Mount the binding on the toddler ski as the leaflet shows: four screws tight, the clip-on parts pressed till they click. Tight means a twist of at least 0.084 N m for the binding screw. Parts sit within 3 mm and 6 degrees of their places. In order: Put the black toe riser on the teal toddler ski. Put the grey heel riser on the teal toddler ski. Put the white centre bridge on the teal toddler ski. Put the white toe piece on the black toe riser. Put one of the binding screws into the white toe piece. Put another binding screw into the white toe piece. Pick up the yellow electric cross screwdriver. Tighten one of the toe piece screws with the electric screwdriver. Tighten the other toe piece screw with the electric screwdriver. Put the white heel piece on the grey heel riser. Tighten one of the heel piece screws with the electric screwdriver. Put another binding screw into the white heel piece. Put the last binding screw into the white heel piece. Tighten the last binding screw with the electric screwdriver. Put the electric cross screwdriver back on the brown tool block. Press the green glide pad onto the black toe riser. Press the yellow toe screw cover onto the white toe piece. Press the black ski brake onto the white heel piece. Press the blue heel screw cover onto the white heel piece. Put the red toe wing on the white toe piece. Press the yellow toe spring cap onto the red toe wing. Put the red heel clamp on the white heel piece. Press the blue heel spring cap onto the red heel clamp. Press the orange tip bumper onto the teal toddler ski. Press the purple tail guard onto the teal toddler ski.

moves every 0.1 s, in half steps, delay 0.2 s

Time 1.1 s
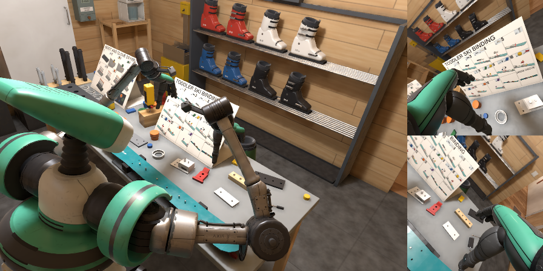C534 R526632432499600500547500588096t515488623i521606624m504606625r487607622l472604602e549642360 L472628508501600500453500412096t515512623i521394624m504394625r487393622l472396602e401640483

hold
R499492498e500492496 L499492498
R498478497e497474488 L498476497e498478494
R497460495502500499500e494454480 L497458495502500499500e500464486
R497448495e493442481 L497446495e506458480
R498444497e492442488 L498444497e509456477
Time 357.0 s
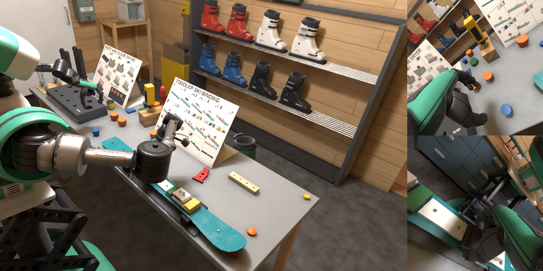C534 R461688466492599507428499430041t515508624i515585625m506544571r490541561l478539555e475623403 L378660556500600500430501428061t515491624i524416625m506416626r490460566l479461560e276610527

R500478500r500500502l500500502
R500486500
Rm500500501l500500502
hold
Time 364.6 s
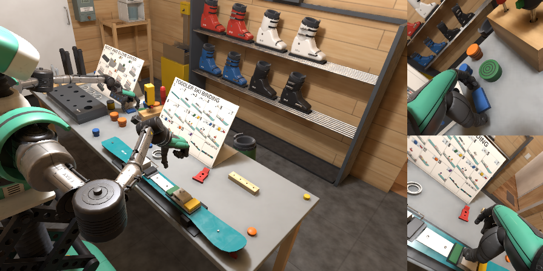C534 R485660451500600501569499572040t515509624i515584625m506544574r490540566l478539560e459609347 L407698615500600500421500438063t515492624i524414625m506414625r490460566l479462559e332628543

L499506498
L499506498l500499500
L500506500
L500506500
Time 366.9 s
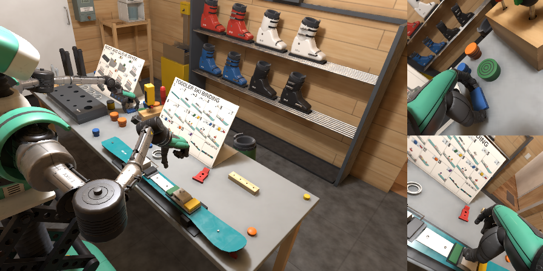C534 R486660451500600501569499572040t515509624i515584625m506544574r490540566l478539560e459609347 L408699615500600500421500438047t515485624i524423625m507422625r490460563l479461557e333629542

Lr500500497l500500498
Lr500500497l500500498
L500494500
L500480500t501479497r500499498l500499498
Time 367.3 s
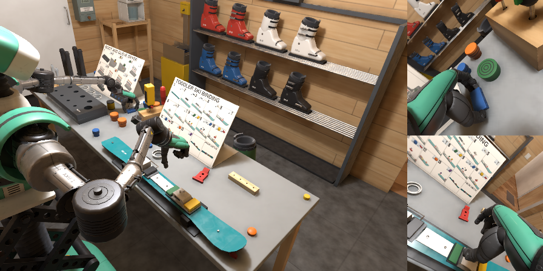C534 R486660451500600501569499572040t515509624i515584625m506544574r490540566l478539560e459609347 L408699615500600500421500438047t515485624i523423625m506423625r490460560l479460554e333629542

L500458500
L499432498
L502418485r499499499l500499499
L507430451
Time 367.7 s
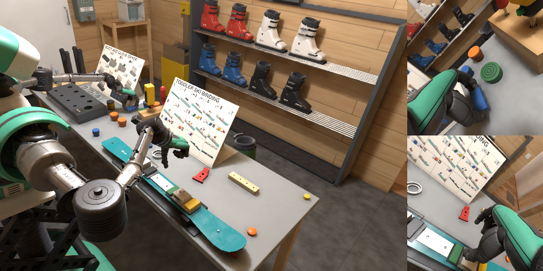C534 R486660451500600501569500572040t515509624i515584625m506544574r490540566l478539560e459609347 L408693615500600500421500439047t515485624i523424625m506423625r491459558l479459552e331627543

L509452416497498499500
L510476396r500499499l500500499
L512492388498498501500e451482498
L513500385498498501500
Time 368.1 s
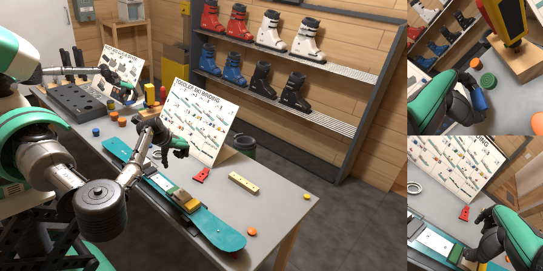C534 R486660451500600501569500572040t515509624i515584625m506544574r490540566l478539560e459609347 L409680603500600500422500438047t515485624i523424625m506423625r490459557l478458551e321620544

L511500384
L511500384497498499500
L511500384497496499500
L513500383
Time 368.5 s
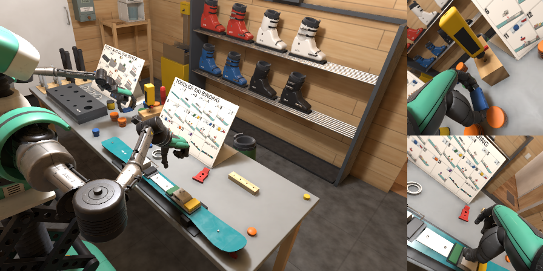C534 R486660451500600501569500572040t515509624i515584625m506544574r490540566l478539560e459609347 L411680579500600500423500437047t515485624i523424625m506423625r490458556l478458551e312618544

L514502384498498501500e508500502
L518500387
L523498386500498500500
L527500386498496501500
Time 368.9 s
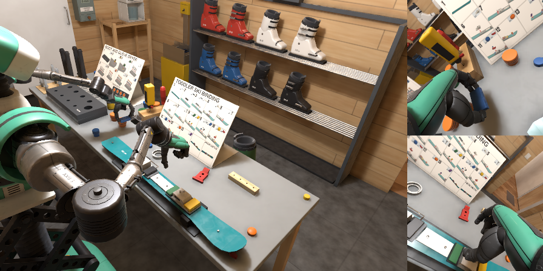C534 R485660451500600501569500572040t515509624i515584625m506544574r490540566l478539560e459609347 L414680555500600500424500435047t515485624i523424625m506423625r490458556l478458551e310618543

L531500388
L535498390498498501500e572512502
L540498392500498500500e583510497
L546498393500496500500e595514489
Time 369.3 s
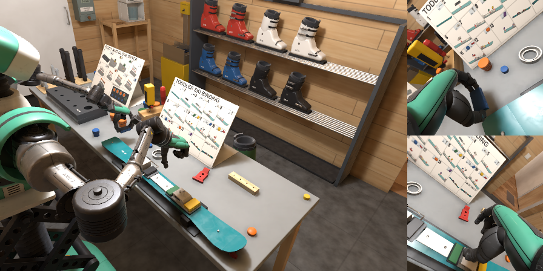C534 R485660451500600501569499572040t515509624i515584625m506544574r490540566l478539560e459609347 L419680532500600500426500433047t515485624i523424625m506423625r490458556l478458551e319621544

L550498395e601520481
L551498397498496501500e604518474
L551498397e603516465
L548498401500496500500e599514458
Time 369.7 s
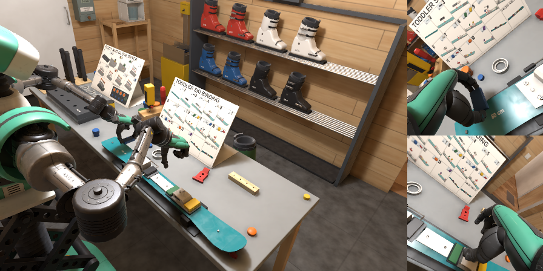C534 R485660451500600501569500572040t515509624i515584625m506544574r490540566l478539560e459609347 L429679510500600500427500431047t515485624i523424625m506423625r490458556l478458551e338624542

L542502414e582514457
L527512442e552514467
L514518470499500498500e526512481
L504514491
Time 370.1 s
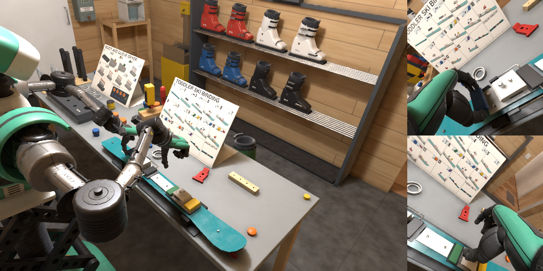C534 R486660451500600501569499572040t515509624i515584625m506544574r490540566l478539560e459609347 L439680491500600499429499429047t515485624i523424625m506423625r490458556l478458551e358627534

hold
hold
L500500500
L501500497
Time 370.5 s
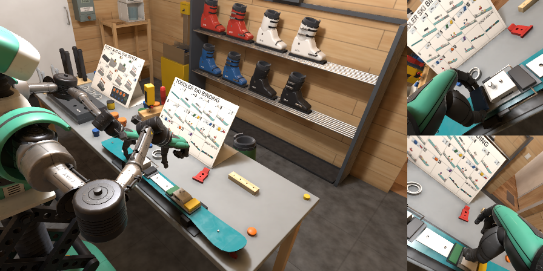C534 R485660451500600501569499572040t515509624i515584625m506544574r490540566l478539560e459609347 L440682489500600499429499429047t515485624i523424625m506423625r490458556l478458551e362629532

L504500495504498502500
L507500496504496502500
L507504496
L502510499
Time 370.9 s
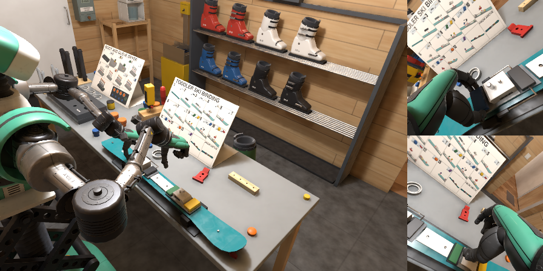C534 R485660451500600501569499572040t515509624i515584625m506544574r490540566l478539560e459609347 L440682488499600500430500429047t515485624i523424625m506423625r490458556l478458551e362629531

L500510500
L498510501
L500508500
L500506500
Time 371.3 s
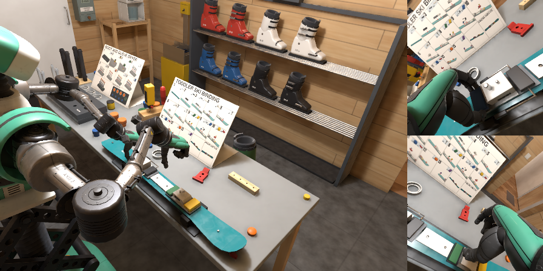C534 R486660451500600501569499572040t515509624i515584625m506544574r490540566l478539560e459609347 L441684488499600500430500428047t515485624i523424625m506423625r490458556l478458551e364630530

L500506500
L499506498
L500508500t503478496r500499500
L500510500501500502500
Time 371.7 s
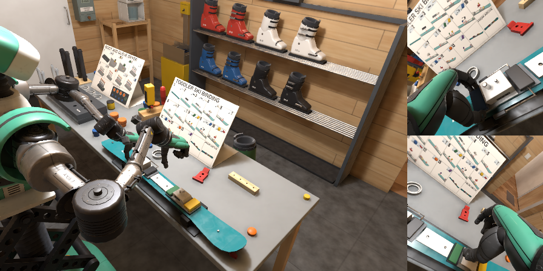C534 R485660451500600501569499572040t515509624i515584625m506544574r490540566l478539560e459609347 L441685488499600500430500428047t515485624i523424625m506423625r490458556l478458551e364631530

L500510500
L500500500500500500500
hold
hold
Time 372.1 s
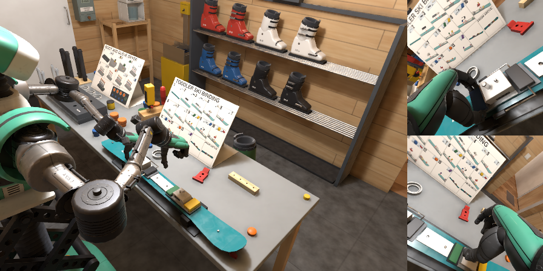C534 R485660450500600501569499572040t515509624i515584625m506544574r490540566l478539560e459609347 L441686488499600501430500428047t515485624i523424625m506424625r490457556l478458551e364631530

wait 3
L500500500
hold
hold
L500496500
hold
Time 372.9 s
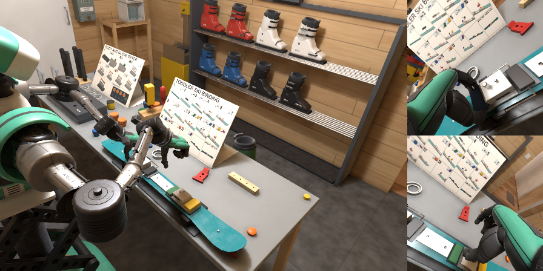C534 R486660451500600501569499572040t515509624i515584625m506544574r490540566l478539560e459609347 L441685488499600501430500428047t515485624i523424625m506423625r490457556l478458551e364631530

L500496500
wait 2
L500498500
L500500500t501484498i500508499m500507498
Lt500494500i500503500m500503500
Lt500501500i500499500m500499500
Lt500501500i500499500m500499500
Lt500501500i500498500m500498500
Lt500502500i500498500m500498500
Lt500505500i500494500m500494500r500501501l500501501
Lt500505500i500493500m500493500r500500503
Lt500503500r500501504l501502505
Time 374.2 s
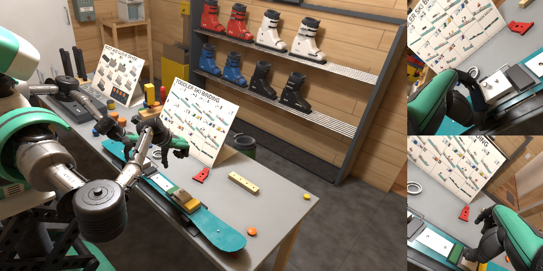C534 R486660451500600501569499572040t515509624i515584625m506544574r490540566l478539560e459609347 L441685488499600501430500428052t515488625i524421625m506421626r490457556l478458551e364631530

Lr500503505l501501504
L500498500r500502506
L500488500r500501505l501501503
L499478498t500499500
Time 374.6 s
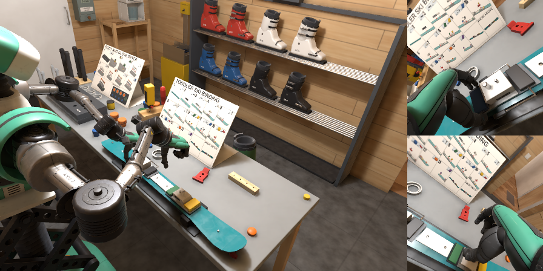C534 R486660451500600501569499572040t515509624i515584625m506544574r490540566l478539560e459609347 L441685488499600501430500428063t515493625i524415625m506414626r490459560l478460555e364631530

L500476500r500500502l500501503
L500478500
hold
Ll500499501
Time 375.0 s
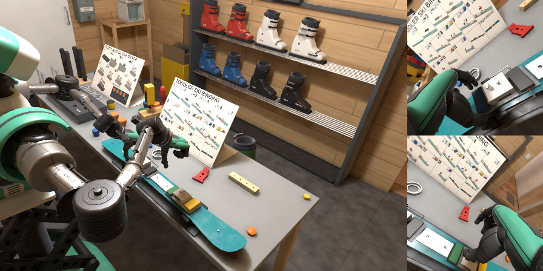C534 R486660451500600501569499572040t515509624i515584625m506544574r490540566l478539560e459609347 L441682488499600501430500428063t515492625i524415625m506414626r490460566l479461558e364630530

hold
hold
L497480502
L491462508
L472456530
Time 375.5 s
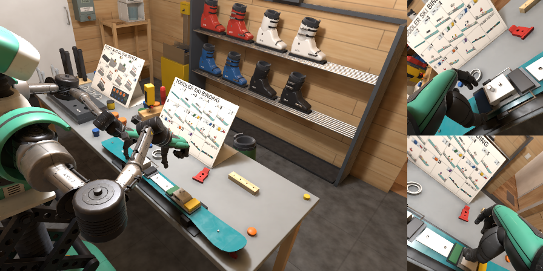C534 R486660451500600501569499572040t515509624i515584625m506544574r490540566l478539560e459609347 L441680488499600501430500428063t515492625i524415625m506414626r490460566l478461560e364629530

L452460554e440474540
L436470571e417474548
L428480577e401478546
L426486580
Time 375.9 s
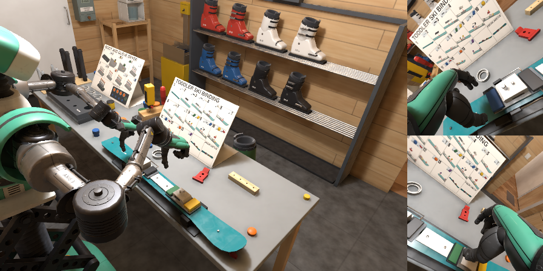C534 R486660450500600501569499572040t515509624i515584625m506544574r490540566l478539560e459609347 L435672494500600501430500428063t515492625i524415625m506414626r490460566l478461560e357625535

L426484580
L426484580
L426486580
L426486580498500501500e377474497
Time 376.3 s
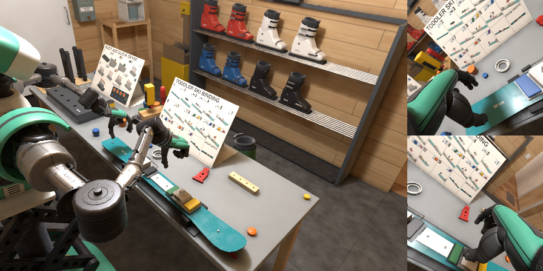C534 R486660451500600501569499572040t515509624i515584625m506544574r490540566l478539560e459609347 L420669510500600501430501428063t515492625i524415625m506414626r490460566l478461560e335622544

L426484580
L426484580
L423486580
L424486582
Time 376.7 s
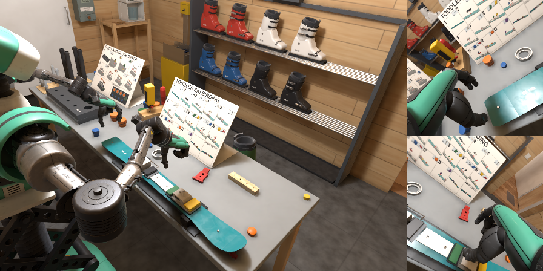C534 R486660451500600501569499572040t515509624i515584625m506544574r490540566l478539560e459609347 L405665527500600500430500428063t515492625i524415625m506414626r490460566l478461560e309617543

L426484580
L430486576
L437486568500498500500
L451490553
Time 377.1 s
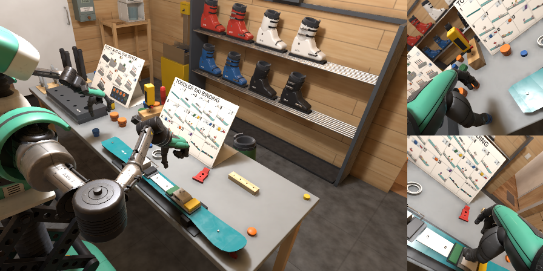C534 R485660451500600501569499572040t515509624i515584625m506544574r490540566l478539560e459609347 L389663543500600500430500428063t515492625i524415625m506414626r490460566l478461560e287613535

L466492536
L483496518
hold
hold
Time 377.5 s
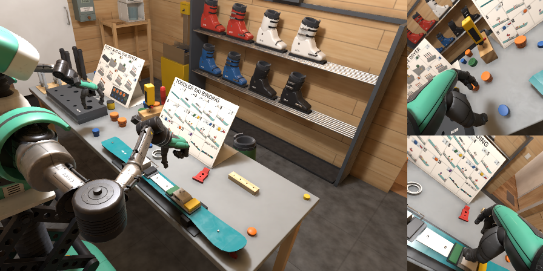C534 R485660451500600501569499572040t515509624i515584625m506544574r490540566l478539560e459609347 L378660554500600500431500428063t515492625i524415625m506414626r490460566l478461560e276610528

hold
B500498502
B500491508
B501480517
B501469526
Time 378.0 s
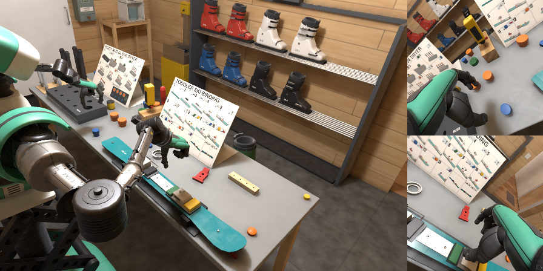C534 R486660451500600501569499572040t515509624i515584625m506544574r490540566l478539560e459609347 L377660555500600500431500428063t515492625i524415625m506414626r490460566l478461560e276610527

B501460533
B502453540
B503448545
B503444548
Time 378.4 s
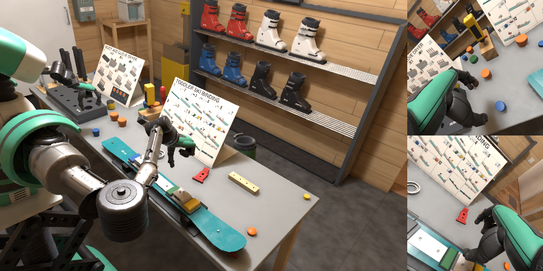C534 R492660452500600501564499577040t515509624i515584625m506544574r490540566l478539560e473609347 L377660549500600500436500423063t515492625i524415625m506414626r490460566l478461560e278610513

B503442549
B503443549
B503446546
B503450542
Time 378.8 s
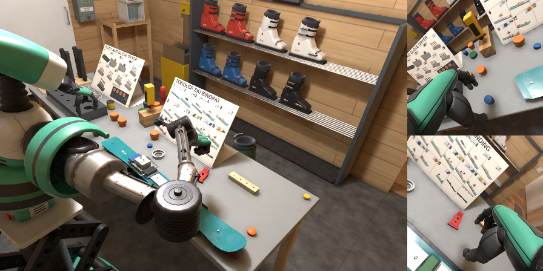C534 R505660455500600501553499585040t515509624i515584625m506544574r490540566l478539560e501609349 L378660536500600500447500415063t515492625i524415625m506414626r490460566l478461560e284610487

B502457536
B501466529
B501476521
B500487512
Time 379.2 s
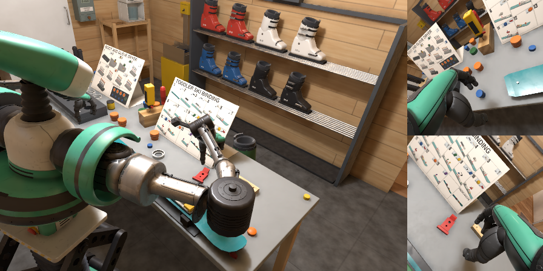C534 R517660460500600501542499591040t515509624i515584625m506544574r490540566l478539560e525609354 L381660524499600500458500409063t515492625i524415625m506414626r490460566l478461560e293610465

hold
hold
hold
hold
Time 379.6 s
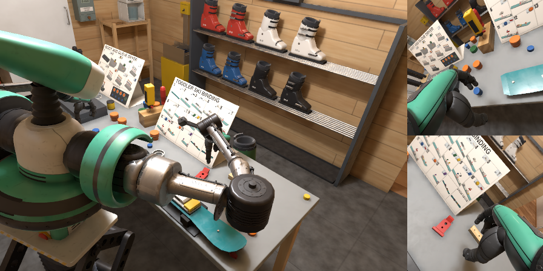C534 R520661462499600501539500592040t515509624i515584625m506544574r490540566l478539560e533609356 L382660520499600500462500408063t515492625i524415625m506414626r490460566l478461560e297610458

hold
hold
hold
hold
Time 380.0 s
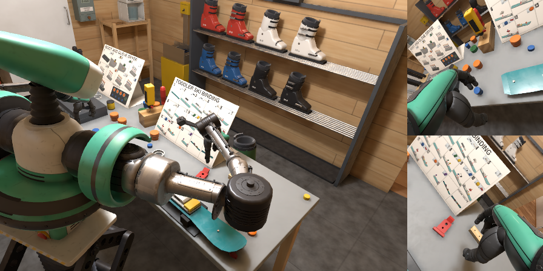C534 R520660462500600501539499592040t515509624i515584625m506544574r490540566l478539560e533609356 L381660520499600500462500408063t515492625i524415625m506414626r490460566l478461560e297610458

R510492489500498500500t500501500
R524490475500496500500t500502500i500497500
R545502455500492500500t500504500i500496500
R563522439500488500500t501511499i501488499m500500497r500501498l501500498
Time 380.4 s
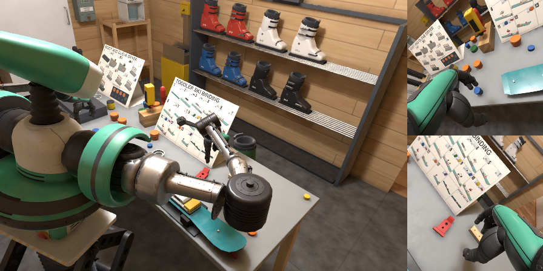C534 R520660461500600501538500592040t515509624i515584625m506544574r490540566l478539560e532609355 L381660521500600500462500408063t515492625i524415625m506414626r490460566l478461560e297610458

R576532426500488500500t500503500i500497500m500499500r500500501l501500500
R578534422501488502500t500504500i500495500m500499500r500500501
R576538418502486503500t500512499i501488499m500500499r500500499l500500499e456488442
R571538414503486508500t500503500i500497500m500500501r499500500l500499500e459496450
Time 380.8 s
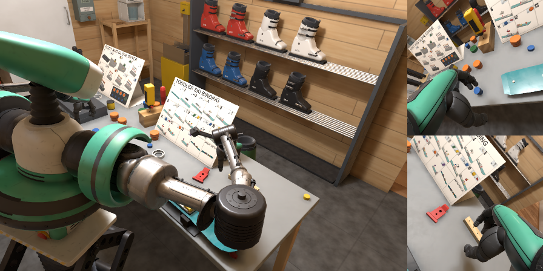C534 R532663450500600501531500595028t515517624i515575625m506544573r490540565l479539559e525605342 L381660520500600500461500408063t515492625i524415625m506414626r490460566l478461560e297610458

R563538408504486517500i500499500m500500501l500500501e464504459
R553540405504484526500t500504500i500496500m500501500r500501500l500500499e472514468
R538536410506486532500t500501500i500499500m500501500r500500501l500501500e483524480
R523534417504486536500t500503500i500497500
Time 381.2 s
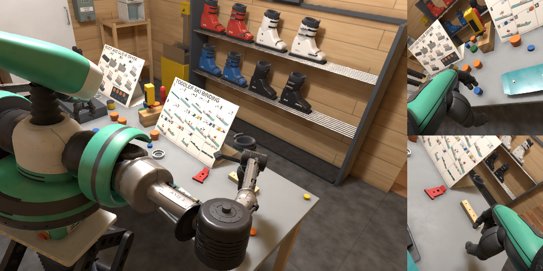C534 R547671431492600502522500598021t515521624i515571625m506543574r490540565l479539559e517604331 L381660520500600500462500408063t515492625i524415625m506414626r490460566l478461560e297610458

R514530425505488537500t501511498i501490498m500500498r500500498l500500499
R509530428505488537500t500503500i500498500m500499501r500501500l500499500
R507530429503488538500t500505499i500496499m500499500r500500499
R507532429500488538500t499497501i499503501m500500502r500500501
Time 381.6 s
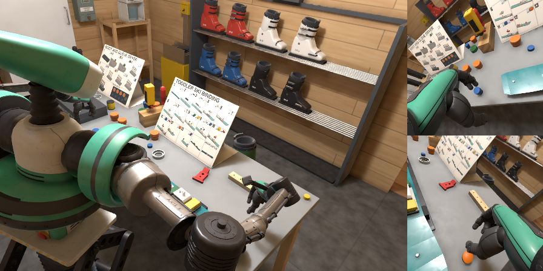C534 R551678414467594504512500599014t515526624i516565625m506544573r490540566l478540559e514608328 L381660520500600500461500408063t515492625i524415625m506414626r490460566l478461560e297610458

R509540435501490535500t500501500i500499500l501500500
R507548444500492531500t501510497i502490497m500500498r500500499l501501498
R504548465500494519500t500501500i500499500m499500500r500500501l501500500
R502542485498496508500t500508498i500493498m500500498r500500499l500500499
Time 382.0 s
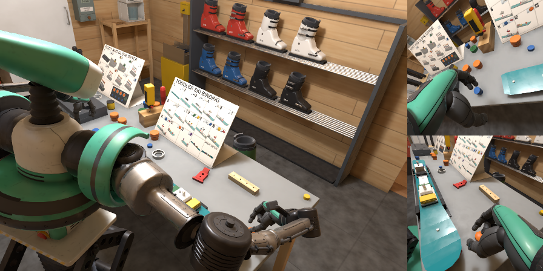C534 R552685399443582503505500600010t515529624i516564625m506543574r490540565l478539559e518612332 L381660520500600500462500408063t515492625i524415625m506414626r490460566l478461560e297610458

R501526497t499494502i498507502m500500501r500500501l500500501
Rm500500501l500500501
hold
hold
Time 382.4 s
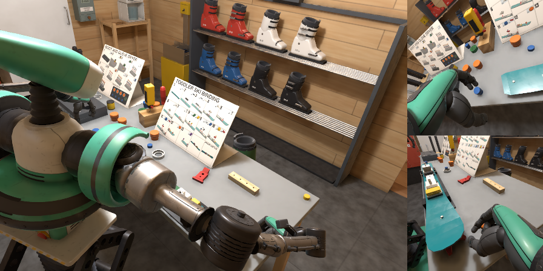C534 R552693394436577501502500600001t515535622i516558623m506543573r490540565l479539558e523614338 L381660520500600500462500408063t515492625i524415625m506414626r490460566l478461560e297610458

R497500499
R494502502
R489502502
R488504500
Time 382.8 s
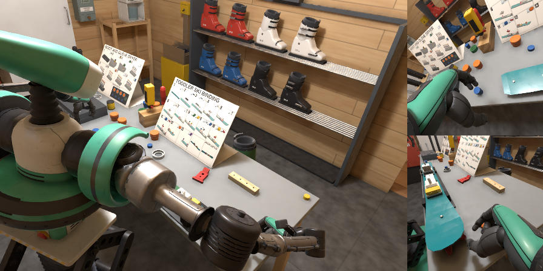C534 R552693394436577501502500600010t515529624i515564625m506544574r490540566l479539559e522614337 L381660520500600500462500408063t515492625i524415625m506414626r490460566l478461560e297610458

R491506501
R493508500
R491508501
R491508501
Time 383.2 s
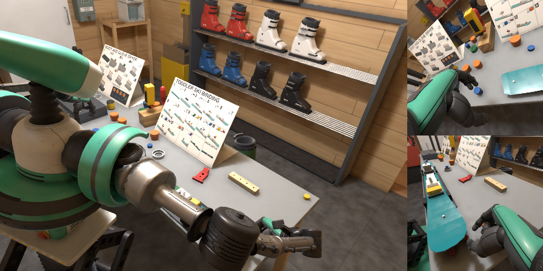C534 R550694394436577501502500600010t515529624i515564625m506544574r490540566l479539559e522614336 L381660520500600500462500408063t515492625i524415625m506414626r490460566l478461560e297610458

R493508500
R493508500
R493510500
R493510500
